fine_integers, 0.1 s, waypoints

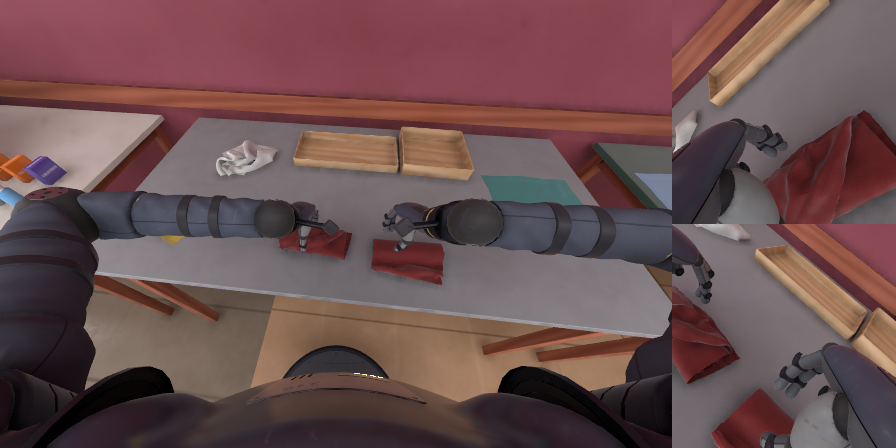R 417 -141 118, -3 17 -99, 98 20 0, 41, tips 15 19 125, 24 75 125, 7 75 125, -10 40 66, -21 39 60. L 468 77 62, 0 0 -100, -98 20 0, 88, tips 15 5 124, 23 -98 126, 7 -98 125, -10 -40 66, -21 -39 60. Base. Head 0 54. Camera 123 0 584, 58 0 -81, 0 -100 0
41664,-14132,11848,-18973,-23305,-1637,4139,1474,1857,12480,2378,7480,12535,656,7512,12521,-995,4019,6619,-2138,3947,6000,46803,7702,6233,-19907,24280,-26,8843,1507,511,12439,2339,-9834,12567,651,-9831,12522,-997,-3978,6572,-2141,-3921,5969,0,0,0,-6,9495

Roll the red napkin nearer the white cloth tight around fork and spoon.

41708,-14173,11762,-18982,-23293,-1622,4140,1466,1857,12482,2375,7466,12546,653,7482,12529,-997,4023,6643,-2117,3949,6011,46791,7698,6040,-20017,24373,-128,8793,1515,501,12442,2333,-9828,12569,646,-9851,12521,-1001,-3998,6536,-2091,-3928,5803,2,0,-2,-10,9492
